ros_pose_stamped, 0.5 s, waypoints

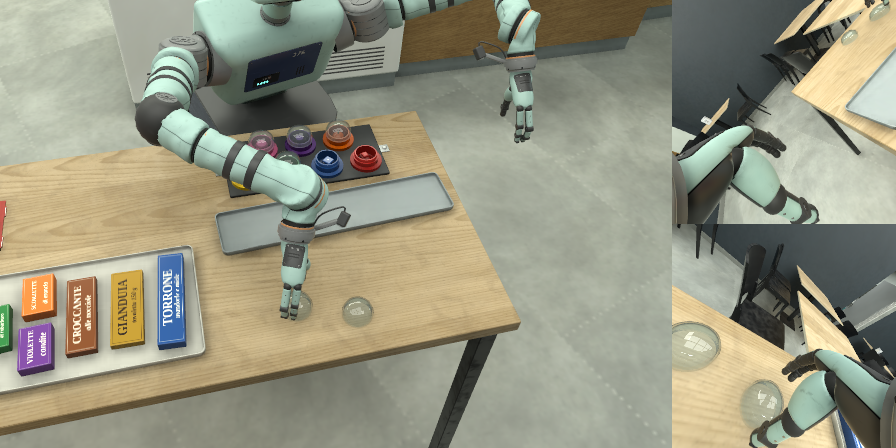R 729 -239 842, -1 0 -100, 76 -65 -1, 72, tips 13 -3 105, 18 82 105, 4 81 105. L 597 339 930, 0 0 -100, -97 26 0, 72, tips 13 3 104, 17 -81 106, 4 -81 106. Base. Camera 1335 -523 1822, -56 33 -76, 48 88 3
right_pose: {position: {x: 0.7288, y: -0.2389, z: 0.8422}, orientation: {x: -0.907, y: -0.421, z: 0.003, w: 0.002}}
right_gripper: {position: 0.0720}
right_thumb: {thumb_x: 0.0127, thumb_y: -0.0032, thumb_z: 0.1046}
right_index: {index_x: 0.0179, index_y: 0.0815, index_z: 0.1050}
right_middle: {middle_x: 0.0035, middle_y: 0.0814, middle_z: 0.1053}
left_pose: {position: {x: 0.5973, y: 0.3386, z: 0.9303}, orientation: {x: 0.609, y: -0.793, z: 0.001, w: 0.000}}
left_gripper: {position: 0.0722}
left_thumb: {thumb_x: 0.0131, thumb_y: 0.0035, thumb_z: 0.1043}
left_index: {index_x: 0.0174, index_y: -0.0813, index_z: 0.1055}
left_middle: {middle_x: 0.0037, middle_y: -0.0813, middle_z: 0.1057}
base: {forward: 0.0000, left: 0.0000, turn_left: 0.000}

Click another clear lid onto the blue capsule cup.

right_pose: {position: {x: 0.7295, y: -0.2388, z: 0.8158}, orientation: {x: -0.907, y: -0.421, z: 0.003, w: 0.001}}
right_gripper: {position: 0.0724}
right_thumb: {thumb_x: 0.0127, thumb_y: -0.0038, thumb_z: 0.1046}
right_index: {index_x: 0.0179, index_y: 0.0817, index_z: 0.1049}
right_middle: {middle_x: 0.0036, middle_y: 0.0815, middle_z: 0.1053}
left_pose: {position: {x: 0.5975, y: 0.3386, z: 0.9302}, orientation: {x: 0.609, y: -0.793, z: 0.000, w: 0.000}}
left_gripper: {position: 0.0723}
left_thumb: {thumb_x: 0.0132, thumb_y: 0.0034, thumb_z: 0.1043}
left_index: {index_x: 0.0174, index_y: -0.0816, index_z: 0.1055}
left_middle: {middle_x: 0.0037, middle_y: -0.0815, middle_z: 0.1057}
